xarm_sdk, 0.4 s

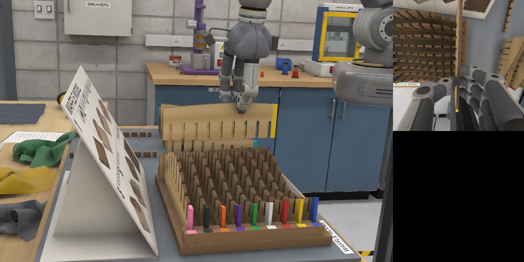R 388 335 219, 7 -8 -99, 40 -91 11, 0, tips 0 -13 175, 30 10 178, 0 10 178, -30 10 177. Base. Camera 275 1353 428, 19 -94 -27, -98 -21 5
arm.set_servo_cartesian([387.5, 334.8, 219.4, 173.9, -1.8, 23.7])
arm.set_gripper_position(0)
arm.move_thumb(0.0, -13.1, 175.5)
arm.move_index(30.3, 9.6, 177.6)
arm.move_middle(0.0, 9.8, 178.2)
arm.move_ring(-30.3, 10.3, 177.5)
base.move(0.0, 0.0, 0.0)

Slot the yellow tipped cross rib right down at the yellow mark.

arm.set_servo_cartesian([384.4, 347.9, 206.1, 174.3, -2.0, 23.8])
arm.move_thumb(0.0, 14.9, 160.2)
arm.move_index(30.3, -4.8, 171.4)
arm.move_middle(0.0, -6.2, 171.2)
arm.move_ring(-30.3, -3.3, 171.9)
